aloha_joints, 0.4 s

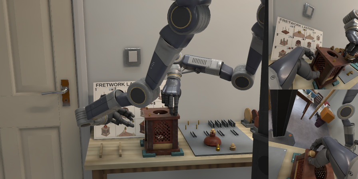R joints 7 35 -44 73 61 -100 -89, 390 9 186, 0 1 -100, -65 76 0, 28, tips 15 25 125, 24 69 125, 7 69 125, -10 41 66, -22 39 59. L joints 22 38 8 23 65 -93 -60, 502 165 144, -35 -80 -49, -84 51 -22, 51, tips 15 -14 125, 24 -80 126, 6 -80 126, -10 -40 66, -21 -39 59. Torso joints 772. Base. Camera -661 887 581, 82 -53 -21, -54 -84 -3
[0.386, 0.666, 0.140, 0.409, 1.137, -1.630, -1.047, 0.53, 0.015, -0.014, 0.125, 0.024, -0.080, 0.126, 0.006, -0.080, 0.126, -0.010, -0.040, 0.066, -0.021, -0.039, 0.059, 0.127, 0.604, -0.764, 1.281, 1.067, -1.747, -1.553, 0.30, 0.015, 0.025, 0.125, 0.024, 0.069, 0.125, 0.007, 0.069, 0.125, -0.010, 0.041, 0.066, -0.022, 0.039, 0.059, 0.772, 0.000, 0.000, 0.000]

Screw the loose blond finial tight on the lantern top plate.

[0.386, 0.666, 0.140, 0.409, 1.137, -1.630, -1.047, 0.54, 0.015, -0.014, 0.125, 0.024, -0.080, 0.126, 0.006, -0.080, 0.126, -0.010, -0.040, 0.066, -0.021, -0.039, 0.059, 0.129, 0.600, -0.763, 1.287, 1.064, -1.745, -1.543, 0.07, 0.015, 0.028, 0.124, 0.024, 0.060, 0.125, 0.006, 0.061, 0.125, -0.010, 0.041, 0.066, -0.021, 0.039, 0.058, 0.772, 0.000, 0.000, 0.000]
